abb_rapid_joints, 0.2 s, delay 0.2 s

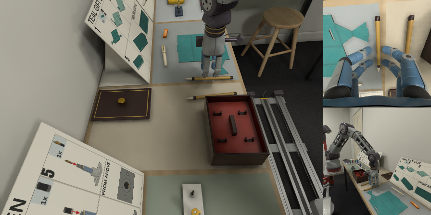R joints 64 43 88 0 48 -152, 576 -564 44, 0 0 -100, 4 100 0, 22, tips 18 -19 146, 18 19 147, -18 19 147, -18 -19 147. Torso joints 355. Base. Camera 703 7 566, 6 -62 -78, -100 0 -8
MoveAbsJ [64.1,43.4,88.3,0.3,48.4,-152.0], vmax, fine, tool0;
g_MoveTo 21.9;
Set_thumb [18.4,-18.7,146.4];
Set_index [18.4,19.1,146.5];
Set_middle [-18.4,19.0,146.6];
Set_ring [-18.4,-18.8,146.6];
Set_torso [355.0];
Set_base [0.0,0.0,0.0];

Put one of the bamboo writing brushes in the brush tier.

MoveAbsJ [63.9,45.2,89.2,0.3,45.6,-151.9], vmax, fine, tool0;
g_MoveTo 22.0;
Set_thumb [18.4,-18.8,146.3];
Set_index [18.4,19.5,146.6];
Set_middle [-18.4,18.6,146.7];
Set_ring [-18.4,-19.1,146.7];
Set_base [0.0,-0.2,0.0];
